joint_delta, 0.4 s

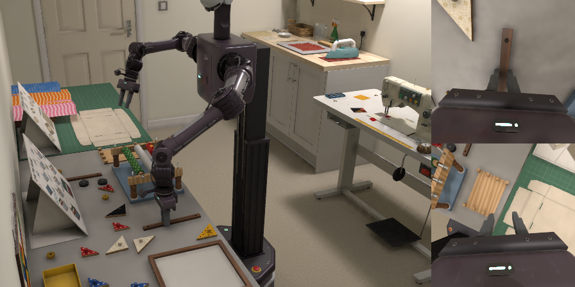R joints 119 102 -121 121 -66 -2 -100, 417 -376 212, 37 21 -91, 50 -87 0, 40. L joints 85 60 -124 83 -52 1 -64, 451 411 14, 0 0 -100, 4 -100 0, 17. Torso joints 799. Base. Camera 869 1844 997, -36 -84 -41, -92 39 1

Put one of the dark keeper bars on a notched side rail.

R500501500500500500500500 L521515505521477496501483 B500500500
